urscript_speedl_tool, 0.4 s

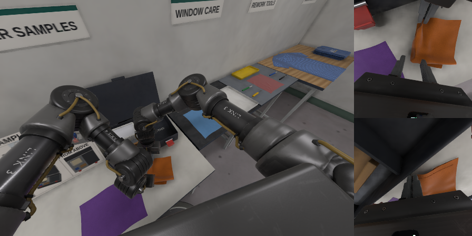R -144 648 276, 0 98 -21, 100 0 -1, 3. L -150 624 162, 0 96 27, 100 1 -2, 40. Base. Head -17 48. Camera 669, 0 75 67, 100 0 0

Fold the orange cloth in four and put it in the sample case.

speedl(in_tool([0.000, 0.000, 0.000, 0.00, 0.00, 0.00]), a=5) # right
rq_move(252) # right
speedl(in_tool([-0.013, 0.011, 0.063, 0.00, 0.00, -0.01]), a=5) # left
rq_move(162) # left
set_base([0.000, 0.000, 0.000])
set_head([0.00, 0.00])
